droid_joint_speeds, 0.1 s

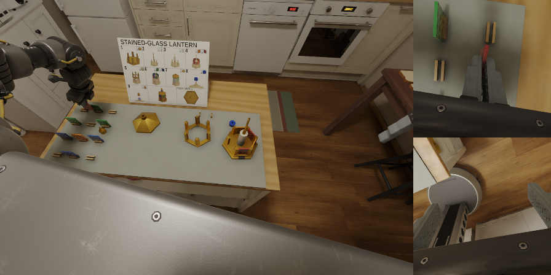R joints -26 135 30 127 -61 28 157, 403 -377 368, 0 0 -100, 0 -100 0, 110. L joints 85 59 -115 63 -67 -18 10, 488 708 98, -2 47 -88, 100 5 0, 4. Torso joints 805. Base. Head 15 59. Camera 115 18 685, 49 13 -86, 26 -97 0

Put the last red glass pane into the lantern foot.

[-0.01, 0.01, 0.00, 0.00, 0.00, 0.00, 0.01, 0.00, 0.11, 0.13, 0.10, 1.12, -0.33, -0.45, 0.39, 1.00, 0.000, 0.000, 0.000, 0.00, 0.00, 0.00]
